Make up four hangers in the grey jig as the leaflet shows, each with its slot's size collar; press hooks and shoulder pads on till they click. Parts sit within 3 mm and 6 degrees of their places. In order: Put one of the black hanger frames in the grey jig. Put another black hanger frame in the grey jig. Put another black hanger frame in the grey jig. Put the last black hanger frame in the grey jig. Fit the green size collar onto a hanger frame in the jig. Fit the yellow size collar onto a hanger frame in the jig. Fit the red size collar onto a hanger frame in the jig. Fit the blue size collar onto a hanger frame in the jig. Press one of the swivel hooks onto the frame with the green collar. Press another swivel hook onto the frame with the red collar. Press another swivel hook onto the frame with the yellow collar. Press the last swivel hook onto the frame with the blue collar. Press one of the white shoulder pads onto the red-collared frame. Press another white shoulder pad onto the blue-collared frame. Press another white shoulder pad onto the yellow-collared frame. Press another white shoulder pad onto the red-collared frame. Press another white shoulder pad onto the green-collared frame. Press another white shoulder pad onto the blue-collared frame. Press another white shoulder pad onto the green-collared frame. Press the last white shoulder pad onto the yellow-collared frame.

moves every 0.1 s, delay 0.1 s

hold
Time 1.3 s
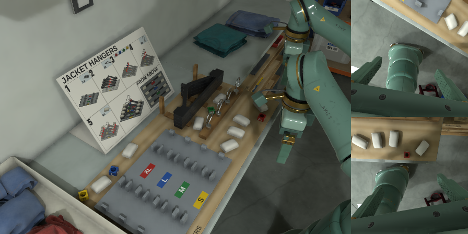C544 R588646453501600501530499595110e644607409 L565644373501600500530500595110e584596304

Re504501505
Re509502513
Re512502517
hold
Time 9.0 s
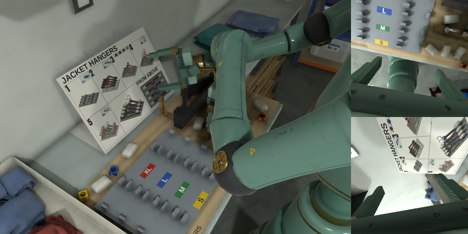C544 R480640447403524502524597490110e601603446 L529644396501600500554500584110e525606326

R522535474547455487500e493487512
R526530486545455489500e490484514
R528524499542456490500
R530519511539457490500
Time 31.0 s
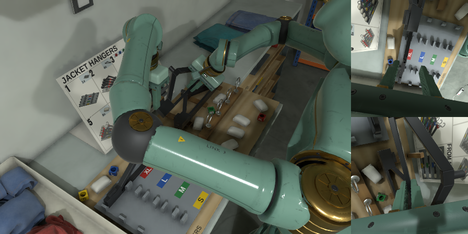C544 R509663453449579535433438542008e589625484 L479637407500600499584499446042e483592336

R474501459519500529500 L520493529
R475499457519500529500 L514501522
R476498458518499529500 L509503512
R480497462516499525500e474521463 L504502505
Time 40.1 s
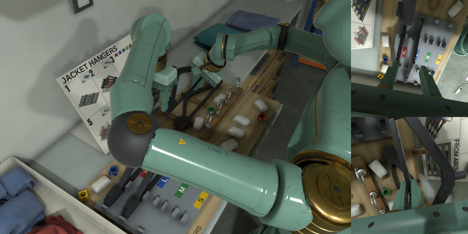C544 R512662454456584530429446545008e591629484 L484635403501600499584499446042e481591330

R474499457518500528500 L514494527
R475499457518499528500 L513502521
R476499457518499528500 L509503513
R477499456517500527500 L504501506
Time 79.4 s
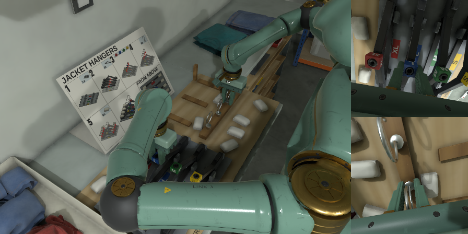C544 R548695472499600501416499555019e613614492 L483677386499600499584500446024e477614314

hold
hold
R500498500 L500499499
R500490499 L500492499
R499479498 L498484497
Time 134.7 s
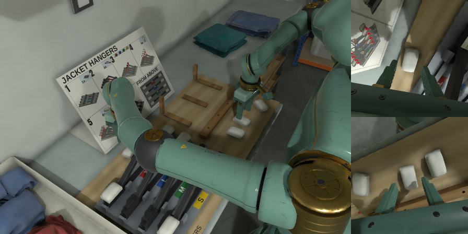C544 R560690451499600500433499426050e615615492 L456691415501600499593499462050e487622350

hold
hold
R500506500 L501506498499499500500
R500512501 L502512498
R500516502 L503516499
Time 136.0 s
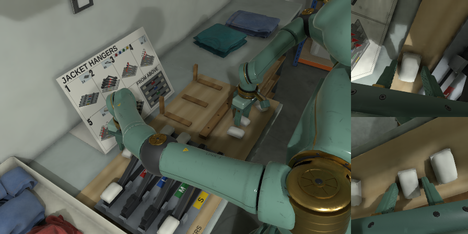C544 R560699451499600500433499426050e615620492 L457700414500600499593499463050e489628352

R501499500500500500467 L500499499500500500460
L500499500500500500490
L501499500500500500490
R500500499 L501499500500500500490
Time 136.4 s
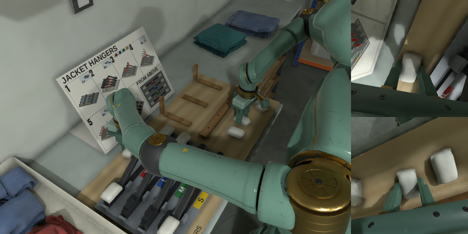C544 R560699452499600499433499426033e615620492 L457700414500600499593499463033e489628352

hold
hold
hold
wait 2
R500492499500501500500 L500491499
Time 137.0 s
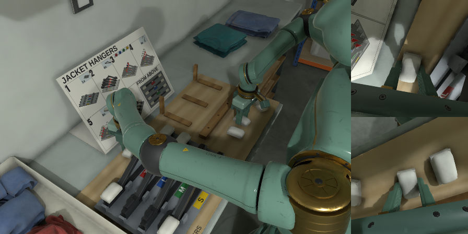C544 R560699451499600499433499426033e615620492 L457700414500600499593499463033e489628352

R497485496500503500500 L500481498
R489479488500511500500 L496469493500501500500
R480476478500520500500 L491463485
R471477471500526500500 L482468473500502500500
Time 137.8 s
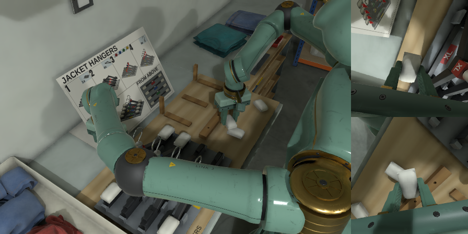C544 R542685434499600500404499473033e591611487 L446682394500600499591500457033e480618333

R466487467500532501500 L506492440500506500500
R467490466500531501500 L523492444499505499500
R469493467500529501500 L535493449499505499500
R473495472500525501500 L537497460499504499500
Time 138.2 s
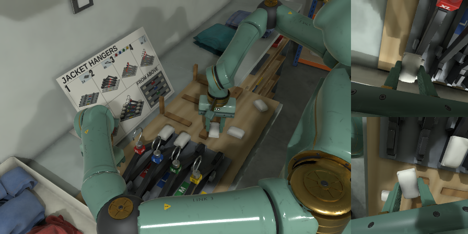C544 R528680419499600501402499520033e572604475 L450679370499600500587501450033e477615306

R478498477500521501500 L532502470499503499500
R482504482499518500500 L524509480499502499500
R485508485499514500500 L516514487499502499500
R490510490500509501500 L508514493
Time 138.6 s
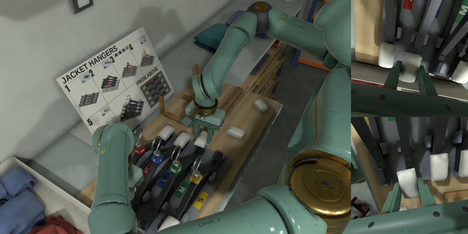C544 R518681410500600501413499549033e561602464 L462681358499600499584500447033e480615289

R496509496500504501500 L504511498
R500506499 L502506500
hold
hold
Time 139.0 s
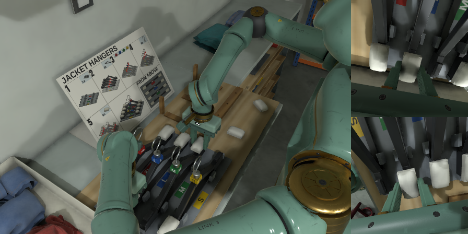C544 R516684408499600501416499554033e559605461 L464685357500600498584499446033e481617288

hold
L500500500
R501500499 L500501500
R501503499 L500504500
R501507499 L501507500
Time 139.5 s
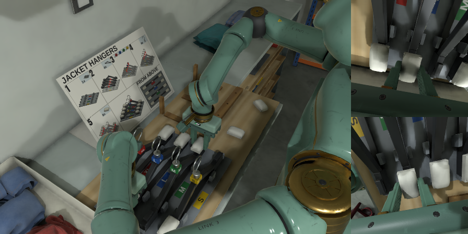C544 R517684407499600501416499554033e559605461 L464685357500600499584499446033e481617288

R500508500 L501509500
R501508499 L500509500501500500500
R501508499 L500508500
R501508500 L500507499
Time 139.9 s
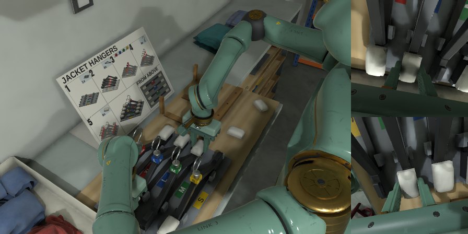C544 R517688407499600501416499554033e558607461 L464689357500600499584500446033e481619288

L499506500
L499506500
hold
hold
R500499500 L499498499
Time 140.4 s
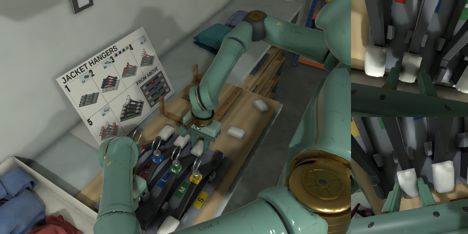C544 R517688407498600501416498554033e558607461 L464690357500600499584500446033e481620288

R500492501 L499492499
R501491501 L500491499
R501494500 L500493499
hold
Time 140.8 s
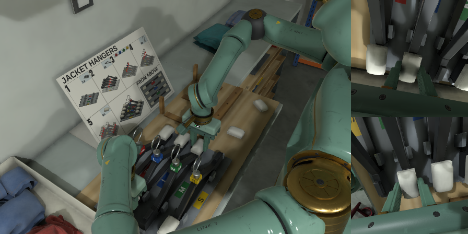C544 R517686407499600501416499554033e558606461 L464688357500600499584499446033e481619288

hold
hold
R501503500 L500503500
R501507499 L500507500
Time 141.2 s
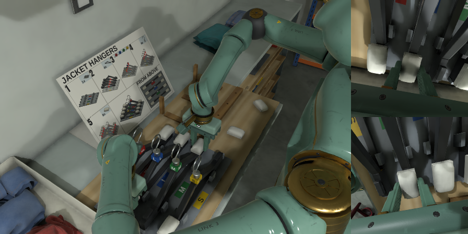C544 R517686407499600501416499554033e558606461 L464687357500600499584500446033e481618288

R500506499
R500502499500500500515 L500501499500500500515
hold
hold
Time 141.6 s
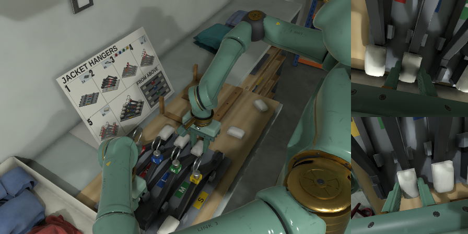C544 R516688407499600501416499554033e558607461 L464689357500600499584499446033e481619288

hold
R501498500 L501499501
R501493501 L501492500
R502486502500499500500 L501481500
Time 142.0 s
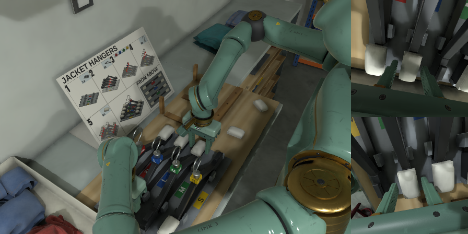C544 R517688407499600501416499554048e558607461 L463689357500600499584500446048e481619288

R511482510500496500500 L502464500
R521481521500492500500 L504450502500501500500
R532486533500487500500 L508441506500503500500
R540492540500483500505 L511438510499505500500e498467508
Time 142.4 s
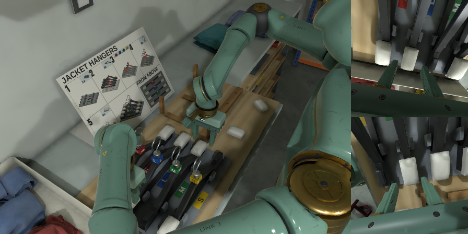C544 R521681412499600501413499548048e563602466 L464675357500600500584500445048e481613287

R545498542500481500500 L517440515499508500500
R546500543501481499500 L524445521499512500500
R547501544501481499497 L534459529500516499500
R546501544500481499500 L541475535500520499505
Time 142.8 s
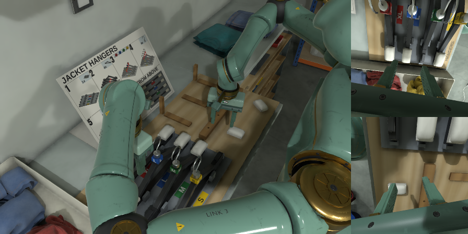C544 R539679429498600500403498524053e584603483 L471650363499600499577501436048e480600291

R546502544500482499500 L545490541499522499500
R545503544501482499500 L547499545500524500500
R546503543501481499500 L548505544500524500497
R546503543500481499500 L549507542500524500500
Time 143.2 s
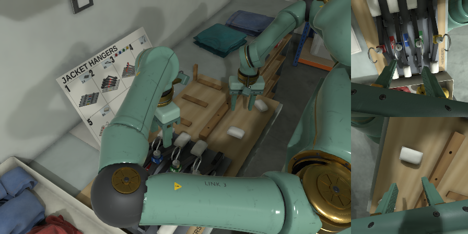C544 R558680448498600500400498496050e614606492 L489644381499600499552500415053e478594309

R543506541500482499500 L550508542500524499500
R539510538501484499500 L551508543501524499500
R531514530501488500500 L549507544501524499500
R523516521501491500500 L548506544501524500500
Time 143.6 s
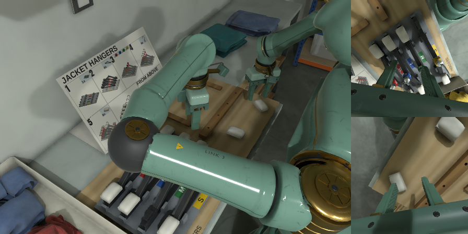C544 R574682464498600499404498473050e643611489 L508647397499600498523499403050e481595334

R513515512501495499500 L548507543501524500500
R506512505500498499500 L548509542501523499500
L547515541501523499500e533523550
R501501500 L545523539501522500500
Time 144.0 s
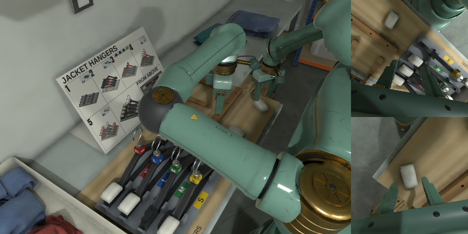C544 R583689472499600499408499462050e650613486 L531650418499600499483499401050e492599358

L539536534501519500500
L530548527501515500500
L521555519502510500500
L513556513502507500500
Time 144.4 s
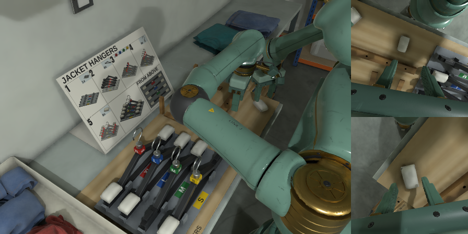C544 R583689472499600499408499462050e650613486 L547662431499600498458498409050e507613374

R500500499 L506549507
L502540503501502500500
L500528501
L499517500
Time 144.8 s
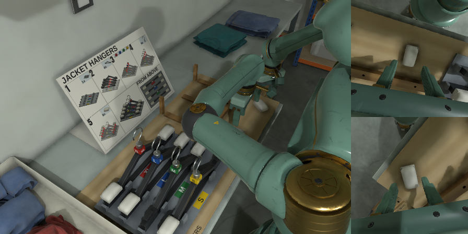C544 R583689472499600499408499462050e650613486 L552686436499600499450499413050e513629376

L499508499
hold
hold
hold
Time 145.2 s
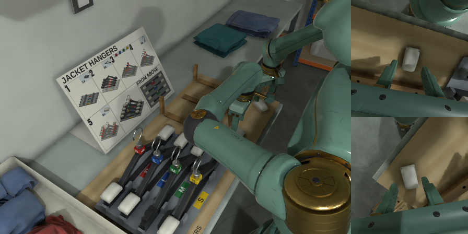C544 R583689472499600499408499462050e650613486 L552691436499600500450499414050e513632375

hold
hold
L500500499
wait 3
R500506500 L500506499
R500513501 L500513498
R500517501501500501500 L501517498
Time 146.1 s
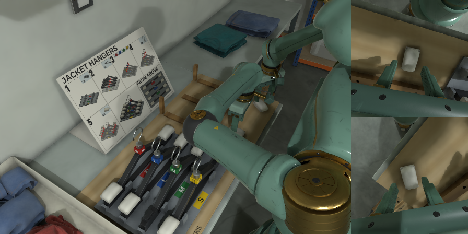C544 R583690472499600500408499462050e650614487 L552692436499600500450499413050e513633375

R500518500 L501517499
R500515499 L501515498
R501511499 L500511498
R501505500 L500506499
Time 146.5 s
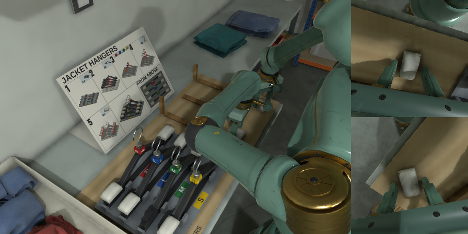C544 R583698472498600500408498462050e648615487 L552699436499600500450499413050e514637374

hold
hold
R500499499500500500460 L500499499500500500460
R500500499500500500460 L500499499500500500460
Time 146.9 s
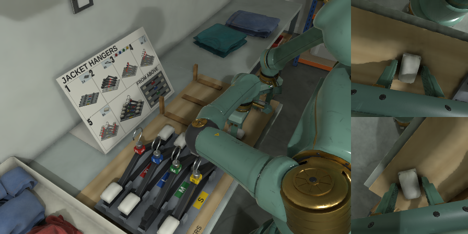C544 R583699473498600500408498462050e648615487 L552701435499600500450499413050e514638374

R500500499500500500462 L500499500500500500460
L500500500500500500490
L500500500500500500490
L500500499500500500490
hold
L500499500
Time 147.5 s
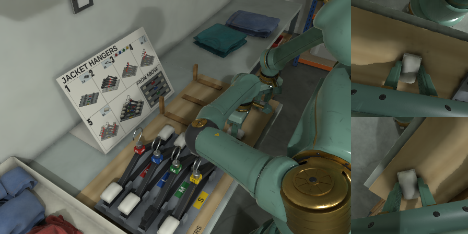C544 R583699472498600500408498462033e647615487 L552701435499600500450499413033e514638374

hold
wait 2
L500492500
L500481499
L499464497500499500500
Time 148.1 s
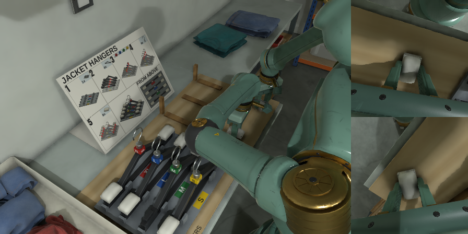C544 R583699472498600500408498462033e647615487 L552699435499600500450499413033e514637374

R500498500 L497450494500498499500
R500491499 L491442490500495500500
R497483495500502500500 L485441485499492500500
R489478482500507500500e489492505 L478445476499488500500
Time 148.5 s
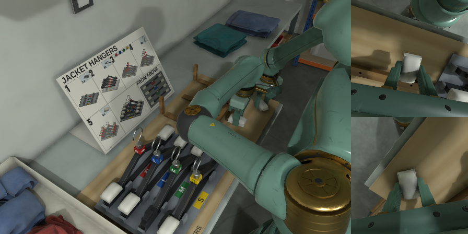C544 R583698472498600500408498462033e648615487 L550680433499600501453500412033e508625374

R479476469500511500500e472490510 L472453467499484500500
R470477458500515499500e453491513 L466464459499480499500
R465481450500518499500e435491512 L462473455499477499500
R463486447500519500500e426489507 L459481452499475500500
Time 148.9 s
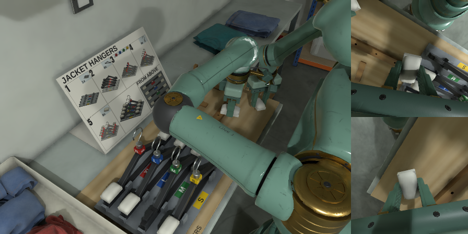C544 R575688460498600501403498477033e637612491 L539660420499600501475501403033e494608362

R463490448499520500500 L458485451498475500500
R462490448499520500500 L458486450498475500500e476486441
R462489448499520501500 L458487449499475500500e481488437
R461488446499520501500 L457487448499474500500
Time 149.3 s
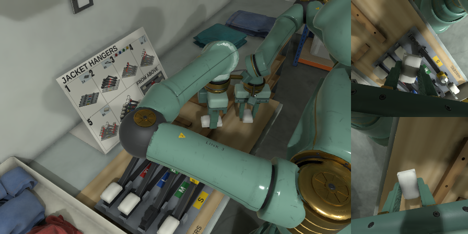C544 R561684441499600501400499502033e603607490 L523653402499600501506501400033e482599338

R461488446499520501500 L458486448499474500500
R463491449499519500500 L458485448499475500500
R466495454499517500500 L457485448499475500500
R472498462500514501500 L458489450499475500500
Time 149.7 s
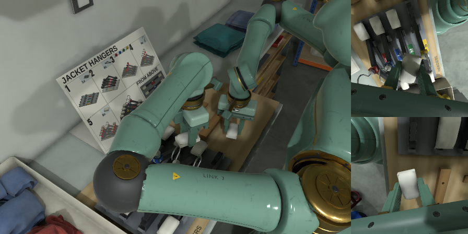C544 R544679418499600502405499531033e574601476 L505648380499600500543501410033e478594309

R478501470500512501500 L460497453499476500500
R483506477499509501500 L467510462499480500500
R487510481499507501500 L476521471499485500500
R492511489499505501500 L484525480499490500500
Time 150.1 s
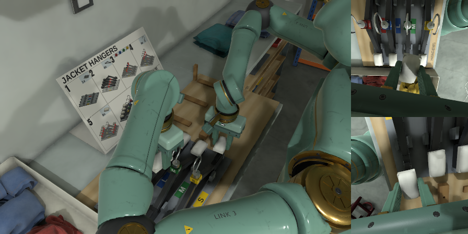C544 R533680401500600502413499550033e561600463 L486646358500600500573500432033e483596286

R496511496 L489524486500493500500
R500507499 L493523490500495501500
L495524492500496501500
L495525493500497500500
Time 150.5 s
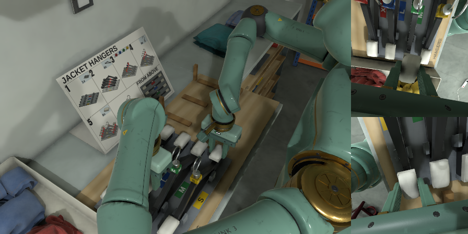C544 R530684398499600501416499554033e558603460 L480657351500600499581500441033e485603279

L495525495500497500500
L496525497
L498525498500499501500
L499526498500499500500
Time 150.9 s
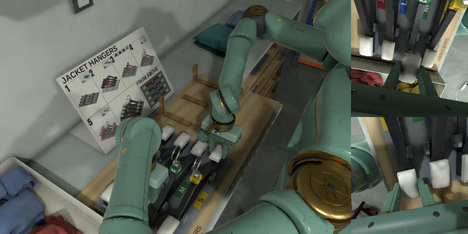C544 R530684398499600501416499554033e558603460 L478668349500600499583499445033e485608277

L499526499500499500500
L499525499
L500524499
L501519499501499500500
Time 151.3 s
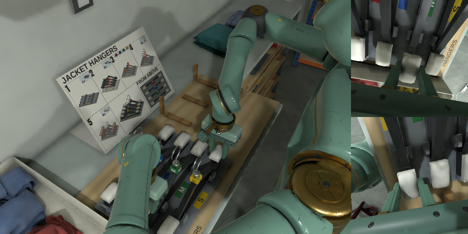C544 R530684398499600501416499554033e558603460 L477679348500600499584499446033e485613277

L501513499
L500506499
hold
hold
